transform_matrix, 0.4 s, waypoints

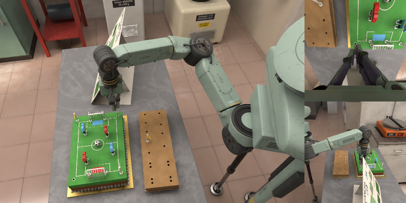R 726 -61 141, 0 0 -100, 94 33 0, 4. Base. Camera 461 481 907, 12 -60 -79, -98 -20 0
matrix: -0.330 0.944 0.000 0.726 0.944 0.330 -0.002 -0.061 -0.002 -0.001 -1.000 0.141; gripper: 0.004
base: 0.000 0.000 0.000

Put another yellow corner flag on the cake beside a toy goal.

matrix: -0.330 0.944 0.000 0.726 0.944 0.330 -0.002 -0.060 -0.002 -0.001 -1.000 0.132; gripper: 0.000
